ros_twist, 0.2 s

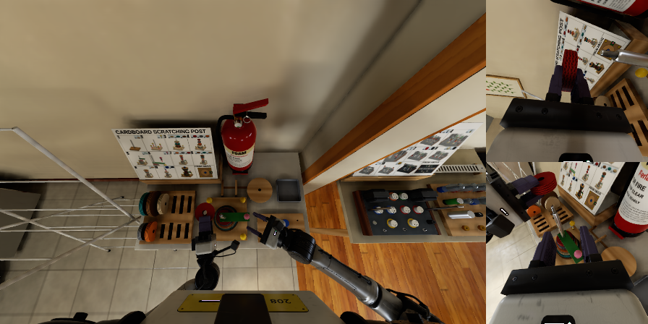R 225 -39 283, 43 85 -29, 89 -45 1, 42. L 232 136 292, 99 13 -1, -1 -1 -100, 18. Base. Head 0 69. Camera 216 0 914, 36 0 -93, 0 -100 0

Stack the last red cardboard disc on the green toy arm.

right_twist: {linear: {x: 0.000, y: 0.000, z: 0.000}, angular: {x: 0.00, y: 0.00, z: 0.00}}
right_gripper: {position: 0.042}
left_twist: {linear: {x: -0.034, y: -0.155, z: -0.028}, angular: {x: 0.04, y: -0.03, z: -0.03}}
left_gripper: {position: 0.012}
cmd_vel: {linear: {x: 0.000, y: 0.000}, angular: {z: 0.00}}
head: {pan: 0.00, tilt: 0.00}
